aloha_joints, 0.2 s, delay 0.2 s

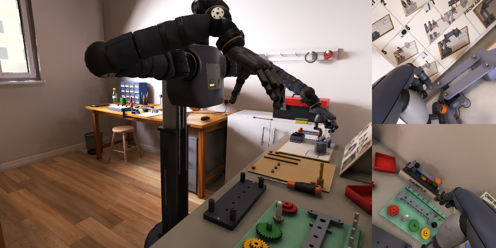R joints 106 89 -85 124 -100 77 -144, 448 -377 314, 0 0 -100, 100 0 0, 96, tips 15 -12 123, 21 106 124, 4 106 125, -13 107 122, -28 104 102. L joints 95 73 -121 98 68 -27 29, 551 401 80, 3 -1 -100, -98 18 -3, 15, tips 18 -26 107, 17 -69 108, 6 -43 74, -10 -40 66, -21 -39 59. Torso joints 728. Base. Camera 646 -942 388, -57 79 -22, 81 59 0
[1.655, 1.276, -2.104, 1.708, 1.186, -0.480, 0.514, 0.15, 0.018, -0.026, 0.107, 0.017, -0.069, 0.108, 0.006, -0.043, 0.074, -0.010, -0.040, 0.066, -0.021, -0.039, 0.059, 1.845, 1.550, -1.488, 2.167, -1.742, 1.336, -2.505, 1.00, 0.015, -0.012, 0.123, 0.021, 0.106, 0.124, 0.004, 0.106, 0.125, -0.013, 0.107, 0.122, -0.028, 0.104, 0.102, 0.728, 0.000, 0.000, 0.000]

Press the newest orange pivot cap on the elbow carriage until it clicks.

[1.614, 1.261, -2.106, 1.687, 1.150, -0.442, 0.546, 0.15, 0.018, -0.026, 0.107, 0.017, -0.068, 0.108, 0.006, -0.044, 0.074, -0.010, -0.041, 0.066, -0.021, -0.040, 0.059, 1.843, 1.543, -1.490, 2.161, -1.744, 1.336, -2.503, 1.00, 0.015, -0.012, 0.123, 0.021, 0.106, 0.124, 0.004, 0.106, 0.125, -0.013, 0.107, 0.122, -0.028, 0.104, 0.102, 0.728, 0.000, 0.000, 0.000]
